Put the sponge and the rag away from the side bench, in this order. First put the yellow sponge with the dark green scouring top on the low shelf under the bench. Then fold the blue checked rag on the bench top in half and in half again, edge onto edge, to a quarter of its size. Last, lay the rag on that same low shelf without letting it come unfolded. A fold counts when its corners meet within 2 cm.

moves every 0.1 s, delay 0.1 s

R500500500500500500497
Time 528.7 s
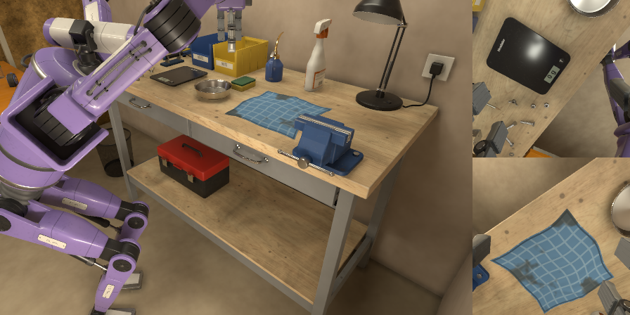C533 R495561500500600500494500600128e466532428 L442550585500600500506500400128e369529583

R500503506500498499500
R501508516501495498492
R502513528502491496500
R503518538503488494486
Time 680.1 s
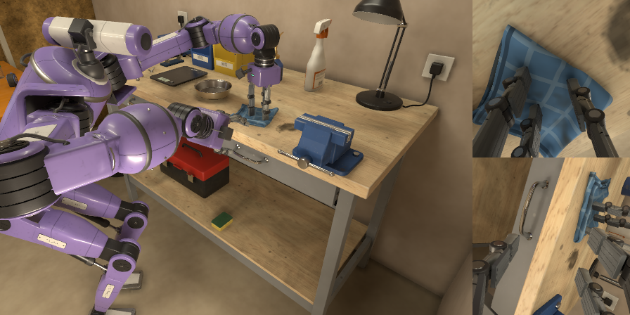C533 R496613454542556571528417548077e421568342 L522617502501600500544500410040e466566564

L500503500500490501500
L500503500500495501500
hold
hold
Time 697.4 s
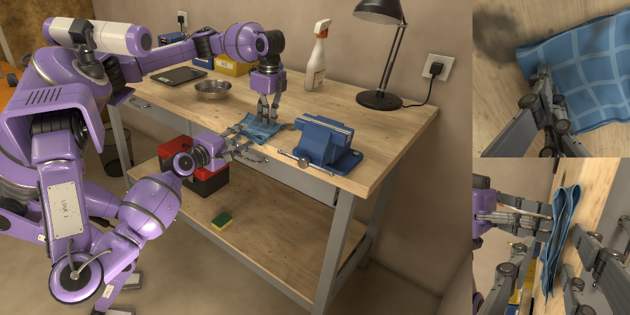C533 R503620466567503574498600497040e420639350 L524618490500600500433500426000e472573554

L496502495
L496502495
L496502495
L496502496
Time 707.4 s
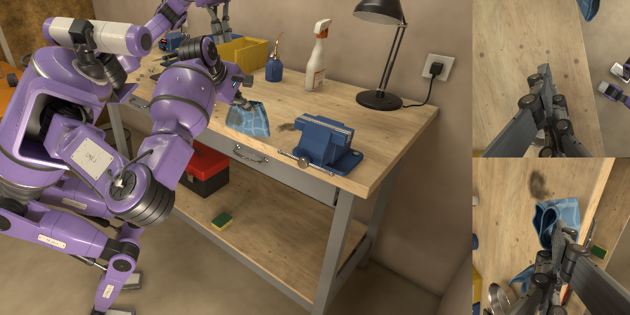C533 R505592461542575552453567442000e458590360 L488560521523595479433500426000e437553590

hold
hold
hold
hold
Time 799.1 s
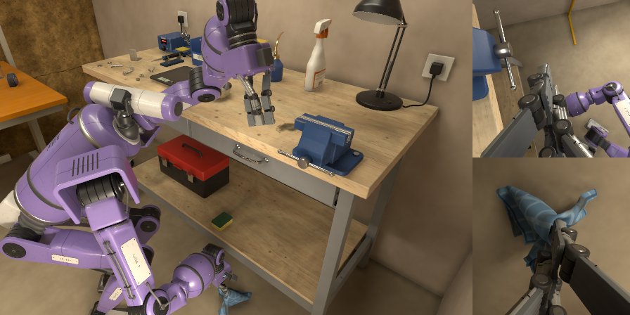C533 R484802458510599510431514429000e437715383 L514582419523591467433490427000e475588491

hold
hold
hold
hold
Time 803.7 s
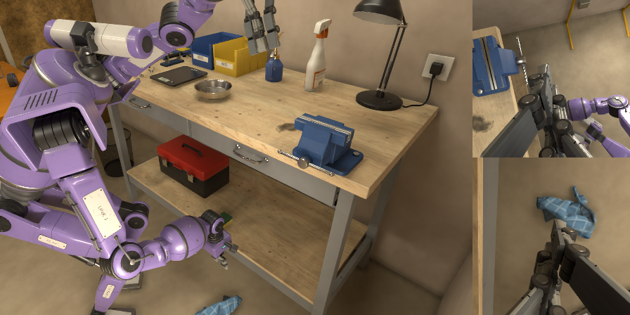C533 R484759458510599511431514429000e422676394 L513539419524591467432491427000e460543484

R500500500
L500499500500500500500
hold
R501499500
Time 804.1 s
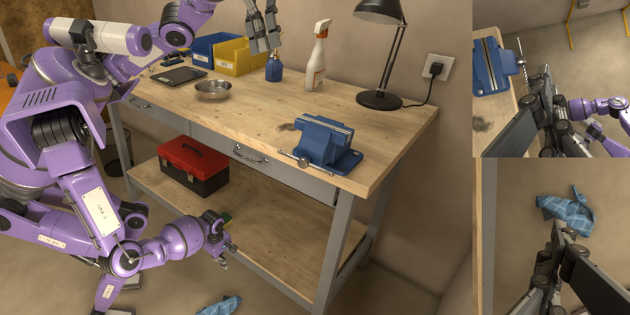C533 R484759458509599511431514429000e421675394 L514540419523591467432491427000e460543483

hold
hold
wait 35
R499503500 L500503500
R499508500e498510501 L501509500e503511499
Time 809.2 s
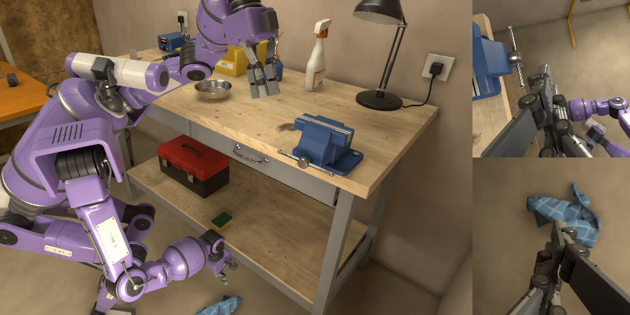C533 R484785458509599510431514429000e420704394 L515565419523591467433490427000e470570488

R500519500e500524500 L499519500e506519503
R501518500e499524500 L499517500e505518503
R501516500e499523500 L498515500e504517502
R501512500e499522499 L498512500e502513501
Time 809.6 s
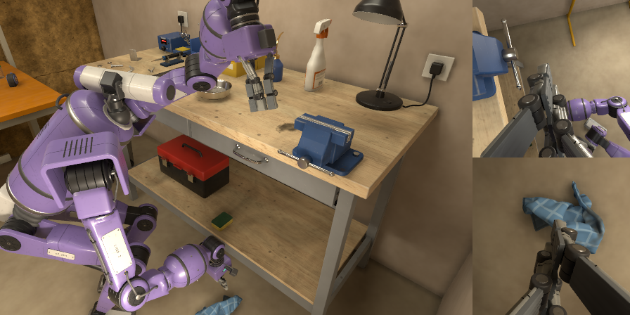C533 R484794458509599510431514429000e419714394 L514574419523591467433490427000e473579490

R501506500500500499500e498515500 L498506500e500507500
Re498506501 L498501500500500500500
hold
hold
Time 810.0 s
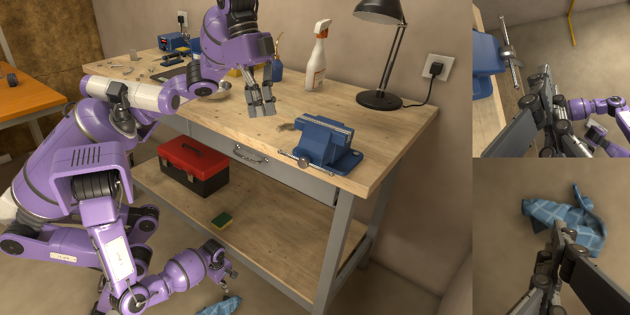C533 R484797458510599511431514429000e418721394 L514577419523591467432490427000e473582490

L502502500500500500500
hold
hold
hold
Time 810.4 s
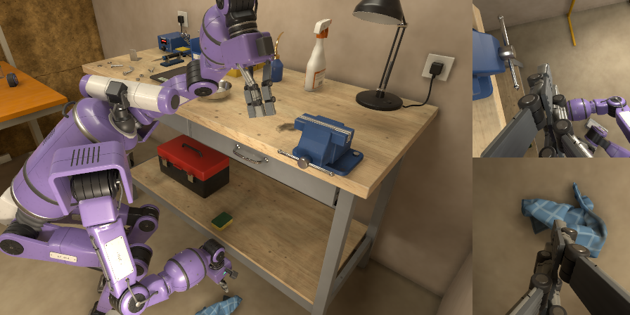C533 R484797458510599510431514429000e418721394 L514577419523591467432490427000e473583490

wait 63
R500500501500499500510
R501502501499496500508
R501504501499492499515
R501506501499487498500
R501508501499484497524
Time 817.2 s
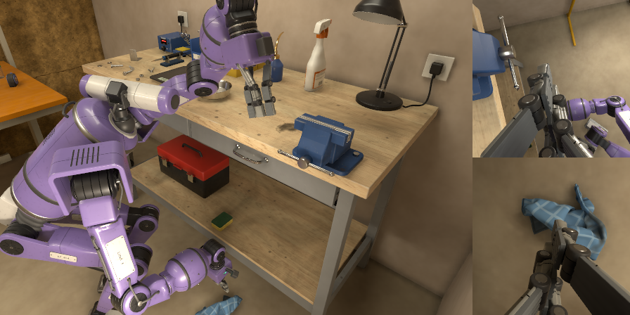C533 R485798459510599510436514425000e420720394 L514577419523591467432490427000e473583490

R502508502498483497500
R502508502498482497526
R502508502499482497500
R501508501499483498510
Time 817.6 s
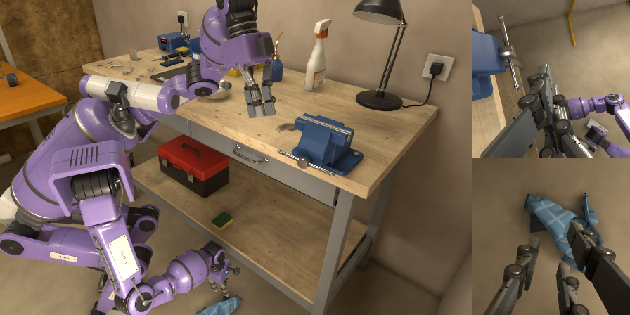C533 R485801459512599510458514410033e424719392 L514577419523591467432490427000e473583490

R502507502498483498500
R502508502498482497512
R502508502499482497500
R502508501499483498512
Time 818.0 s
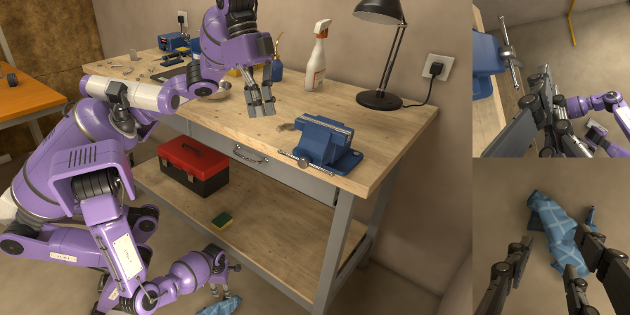C533 R486805460513599511485513402051e428717391 L514577419523591467432491427000e473583490

R502508501498483498500
R502508502499482497514
R501509502499482497500
R502509502498483498516
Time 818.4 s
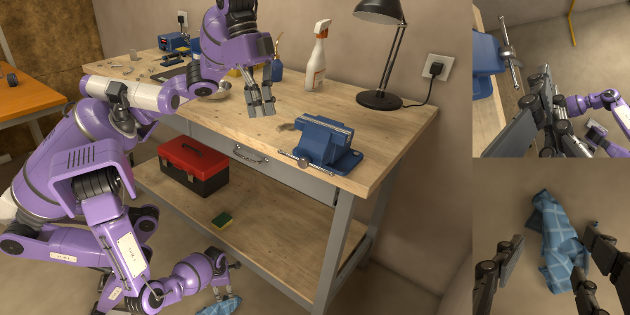C533 R487809461513598512513511401070e433715391 L514577419523591467432491427000e473583490

R502510502498483498500
R502511502498483498521
R502512502498483498500
R502513502498483498511
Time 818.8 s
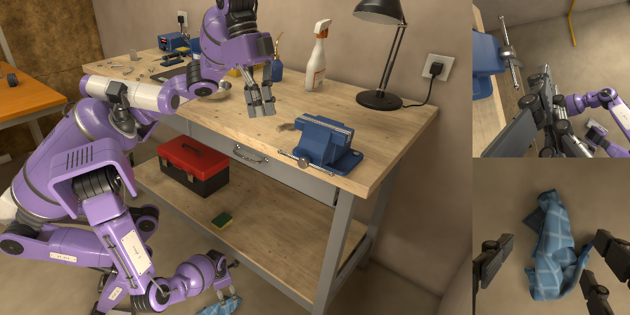C533 R488813462513598513539507408094e437714392 L514577419523591467432491427000e473583490

R502516503498483499500
R502520503498483499500
R503522503497487500500
R502524502497492501500
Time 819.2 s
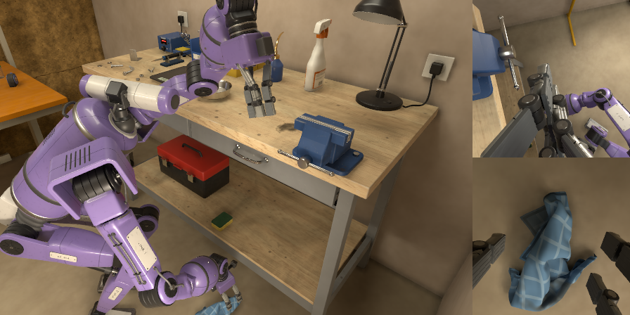C533 R489821463512598513562503421105e442714397 L514577419523591467432491427000e473583490

R501525502497496502500
R501526501497499503500
R502525502497500503500
R502524501497500502500
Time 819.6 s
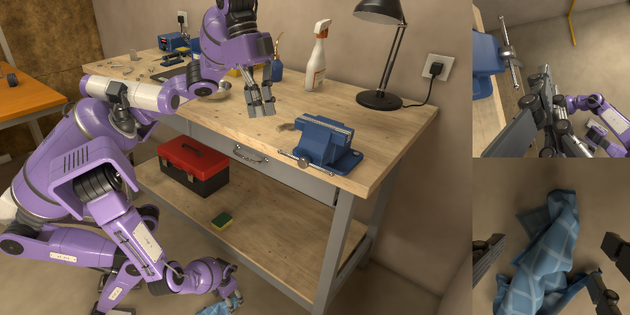C533 R490832464508599509568501427105e445715408 L514577419523591467432491427000e473583490

R500520501497500502500
R500514501
R500507501498500500500
R501502500499500500500
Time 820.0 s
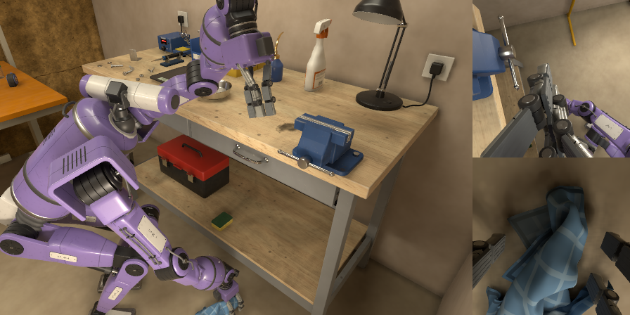C533 R490841464505600506568501427105e446716422 L514577419523591467432491427000e473583490

hold
hold
hold
hold
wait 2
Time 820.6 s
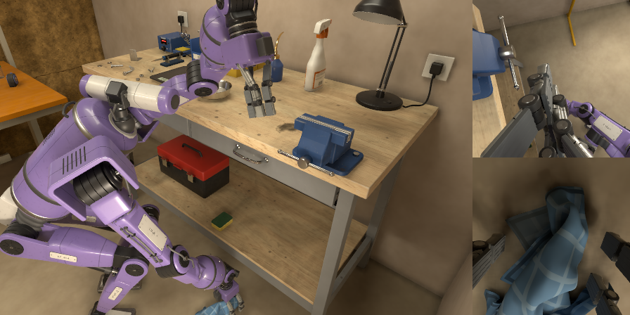C533 R490842464505600505568500427104e447716424 L514577419523591467432490427000e473583490

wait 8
R500500500500500500460
R500500500500500500460
R500500500500500500460
hold
R500500500500500500460
R500500500500500500460
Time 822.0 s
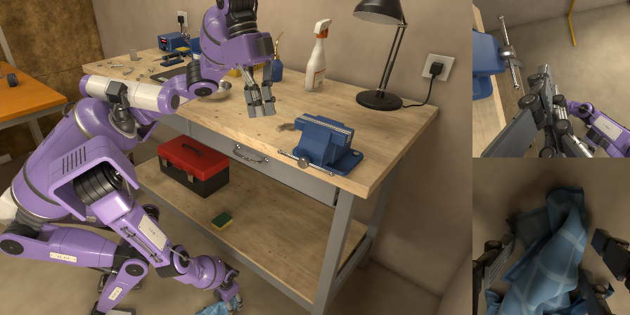C533 R490842464505600505568500427075e447716424 L514577419523591467432490427000e473583490

R500500500500500500460
R500500500500500500460
R500500500500500500490
R500500500500500500490
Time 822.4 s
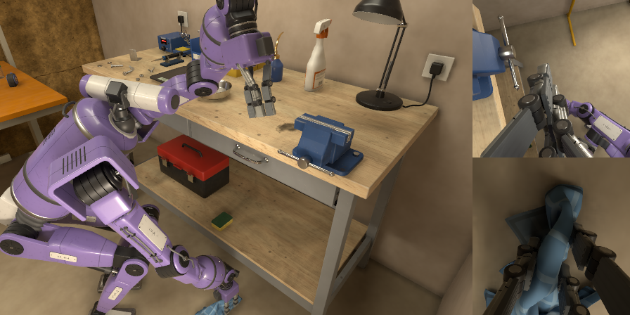C533 R490842464505600505568500427022e447716424 L514577419523591467432490427000e473583490

R500500500500500500490
R500500500500500500490
R500500500500500500490
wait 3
R500500500500500500490
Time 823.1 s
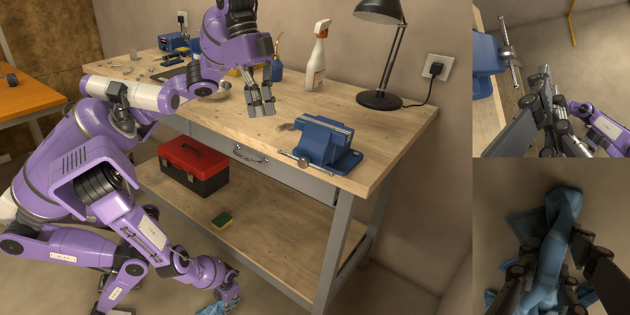C533 R490842464505600505568500427032e447716424 L514577419523591467432490427000e473583490

R500500500500500500490
R500500500500500500493
R500500500500500500494
R500500500500500500490
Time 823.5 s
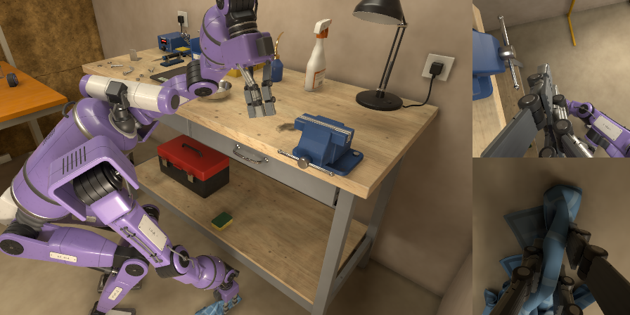C533 R490842464505600505568500427021e447716424 L514577419523591467432490427000e473583490

R500500500500500500490
R500500500500500500495
hold
R500500500500500500495
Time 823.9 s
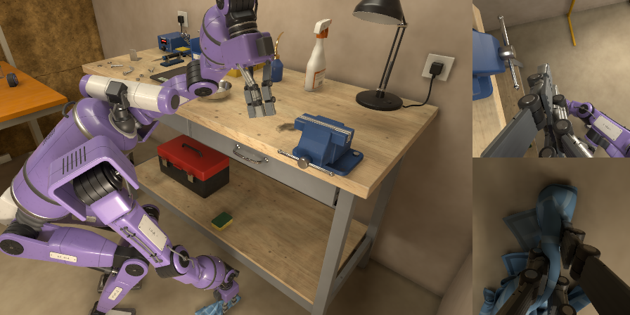C533 R490842464505600505568500427010e447716424 L514577419523591467432490427000e473583490

hold
hold
hold
hold
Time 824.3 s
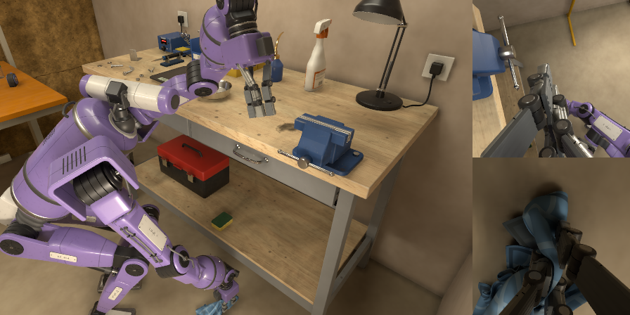C533 R490842464505600505568500427001e447716424 L514577419523591467432490427000e473583490

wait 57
R499495500501500499500
R499488499502500498500
R499482497503500497500
R498478497504500497500
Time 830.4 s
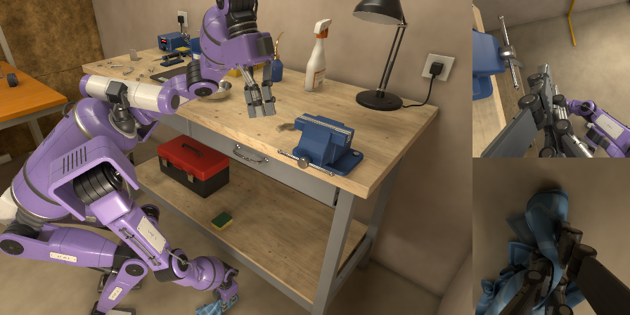C533 R490839464506600506568500427001e446716418 L514577419523591467432490427000e473583490

R497476496504500497500
R497474495504500497500
R497470493504500497500
R497467491504500497500e497488462
